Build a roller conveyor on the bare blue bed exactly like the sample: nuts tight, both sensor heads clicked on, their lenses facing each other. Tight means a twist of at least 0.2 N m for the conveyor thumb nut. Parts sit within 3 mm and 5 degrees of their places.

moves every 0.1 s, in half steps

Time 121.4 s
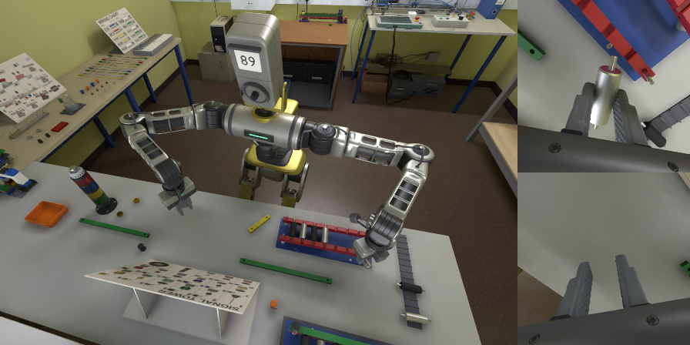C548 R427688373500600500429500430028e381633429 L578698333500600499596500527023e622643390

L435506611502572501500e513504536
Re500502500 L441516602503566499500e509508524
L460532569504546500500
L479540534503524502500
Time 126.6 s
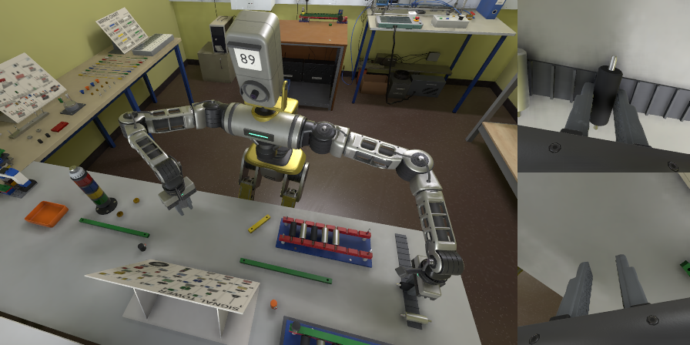C548 R427688373500600500429500430028e381632429 L620720314500600500526500597023e619644384

L500500500
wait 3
L500478500
L496454502500496500500
L476436520500476500500
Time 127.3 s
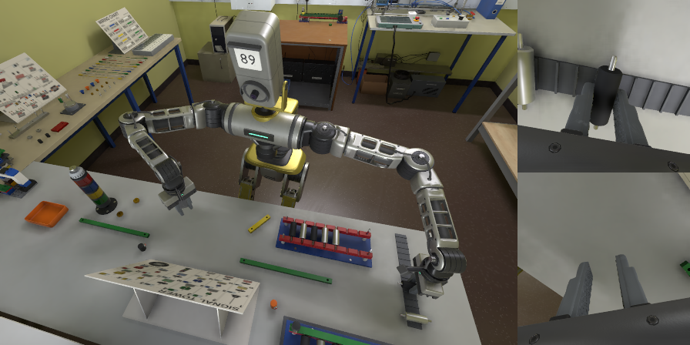C548 R427688373500600500429500430028e381632429 L619715314500600499524501597023e620643385

L455430540502454501500
L438440556502436501500
L425456567502422501500
L417466571502416501500e515498544
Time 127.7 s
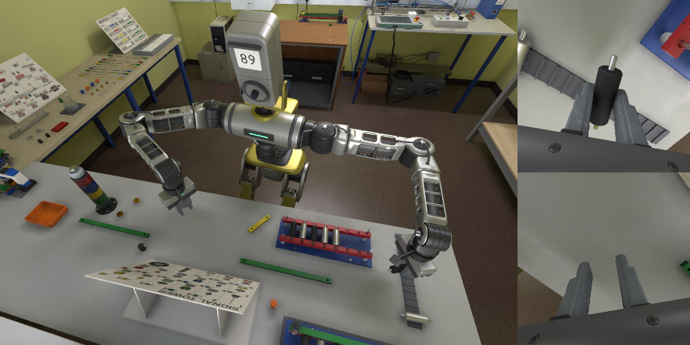C548 R427688373500600500429500430028e381632429 L609703324500600499486501599023e624641396

L416468573502414501500e512504538
L416478573502414501500e507502530
L416494573502416501500e505500522
L420518571502418501500
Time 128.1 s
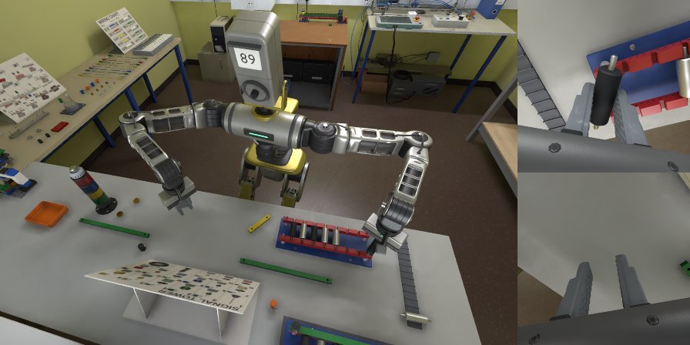C548 R427688373500600500429500430028e381632429 L588697342501600499424501565023e626641403

L426536565502422501500
L442540549501442503500
L463532531501464503500
L483518516502482501500
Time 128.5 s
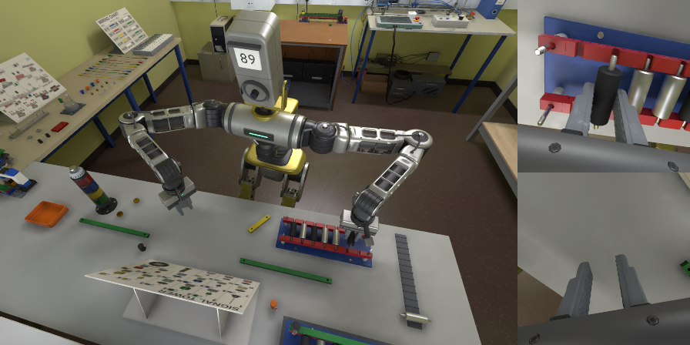C548 R427688373500600500429500430028e381632429 L575704353500600500403500525023e626640403

L495506504
hold
hold
L502510501
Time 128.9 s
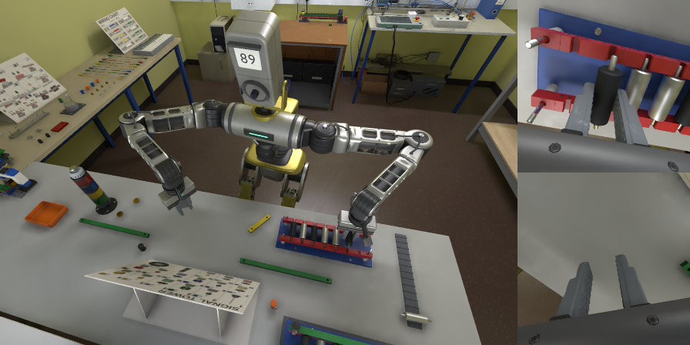C548 R427688373500600500429500430028e381632429 L575705353500600500403500523023e626640403

L502520501
L500520500
L500518500
L500516500
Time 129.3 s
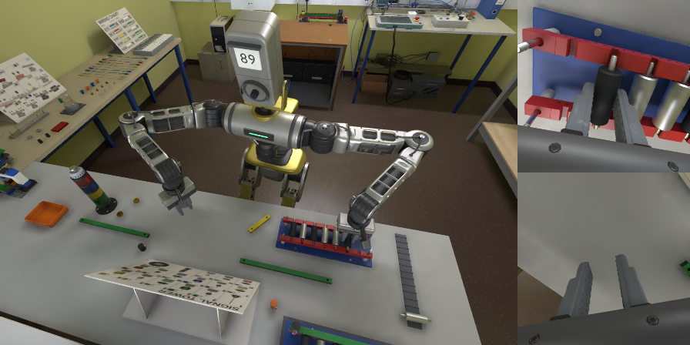C548 R427688373500600500429500430028e381632429 L575710353500600500403500523023e625640402

L500514500
L500512500
L500508500
L500504500
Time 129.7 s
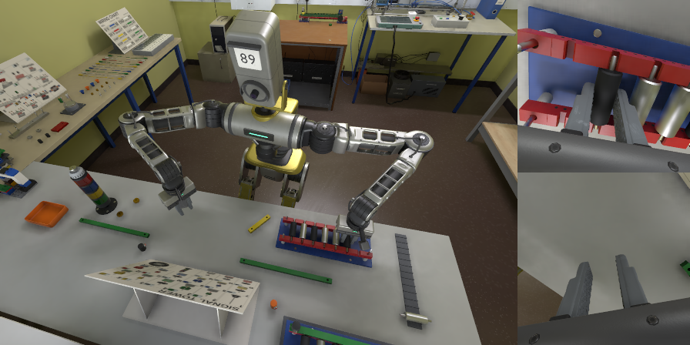C548 R427688373500600500429500430028e381632429 L575712353500600500403500523023e625640402

hold
hold
L500500500500500500510
L500500500500500500506
L500496500
